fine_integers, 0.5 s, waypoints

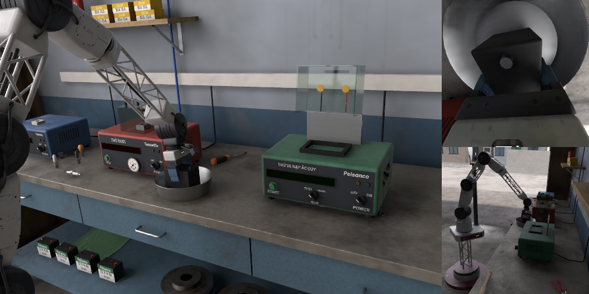R 538 531 920, 10 -10 -99, -70 -71 0, 70. Camera 400 -825 1466, 20 93 -32, 97 -24 -7
53809,53146,91992,28509,-11751,1966,6995

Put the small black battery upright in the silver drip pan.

53863,53042,90727,28513,-11741,1988,9395
